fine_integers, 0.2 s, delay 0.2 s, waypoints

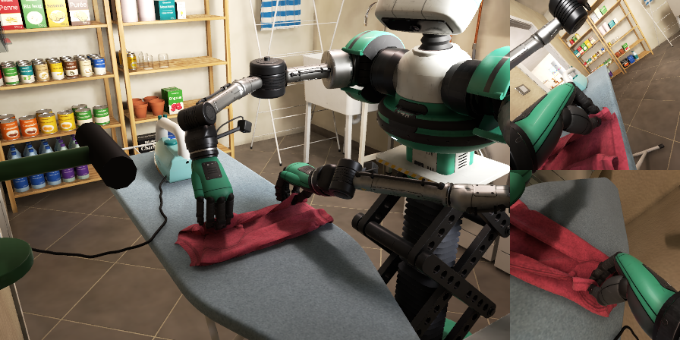R 606 -41 916, -1 -17 -98, 11 98 -17, 0, tips 17 42 122, 21 58 125, 4 56 124, -13 52 122, -28 54 110. L 397 -68 906, 2 -49 -87, -5 87 -49, 0, tips 11 -38 125, 20 -49 125, 4 -52 127, -12 -47 122, -28 -49 110. Base. Camera 963 750 1388, -45 -80 -38, -87 50 -2
60585,-4126,91590,-1702,-31204,2738,0,1660,4216,12231,2113,5755,12501,442,5582,12447,-1266,5244,12194,-2758,5376,10962,39744,-6816,90593,-807,30331,-8036,0,1097,-3758,12462,1961,-4893,12497,408,-5157,12682,-1223,-4743,12168,-2806,-4877,10954,0,0,0

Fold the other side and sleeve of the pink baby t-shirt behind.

60427,-4388,91499,-1716,-31292,2714,0,1742,5464,11691,2083,4860,12154,461,5197,12264,-1267,5281,12195,-2751,5372,10963,39699,-6996,90674,-798,30335,-7985,0,1709,-6105,11562,1999,-3662,11969,407,-4347,12221,-1218,-4802,12153,-2798,-4873,10954,-16,13,2
